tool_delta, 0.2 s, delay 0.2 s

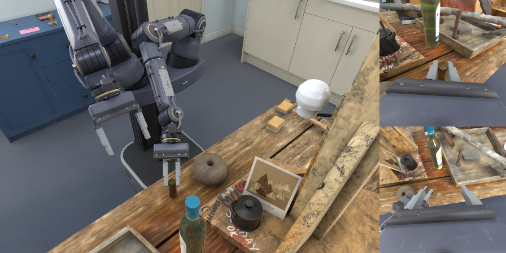R -165 480 467, 36 76 -53, -83 0 -57, 92. L -64 662 471, 4 41 -91, -100 0 -4, 24. Camera 748, -1 67 74, 100 1 0

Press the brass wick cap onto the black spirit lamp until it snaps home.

R500500500 L555490481500500500477
